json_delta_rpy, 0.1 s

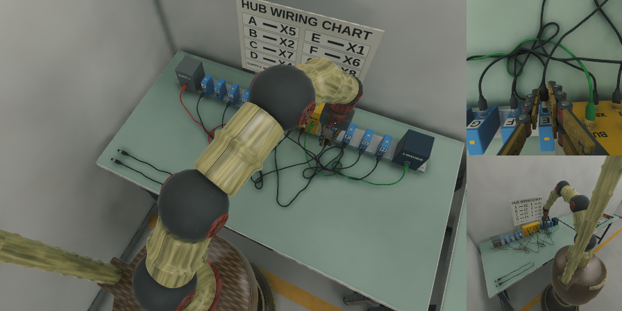R 672 -180 941, -1 1 -100, 1 100 1, 14. Base. Camera 76 -202 1923, 37 27 -89, 44 -89 -9

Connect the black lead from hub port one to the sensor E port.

{"arm": {"position": {"x": 0.3, "y": 0.4, "z": -4.8}, "grip": 0.05}}
